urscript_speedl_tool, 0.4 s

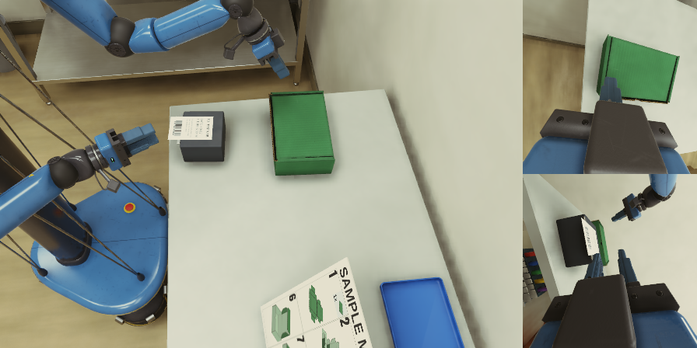R -273 825 613, 87 0 50, 0 -100 0, 30. L 60 797 798, 51 85 -14, 4 -18 -98, 0. Base. Camera 1827, 0 86 52, 100 0 0

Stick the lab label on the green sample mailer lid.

speedl(in_tool([0.000, 0.000, 0.000, 0.00, 0.00, 0.00]), a=5) # right
rq_move(174) # right
speedl(in_tool([0.000, 0.000, 0.000, 0.00, 0.00, 0.00]), a=5) # left
rq_move(255) # left
set_base([-0.013, 0.020, 0.000])
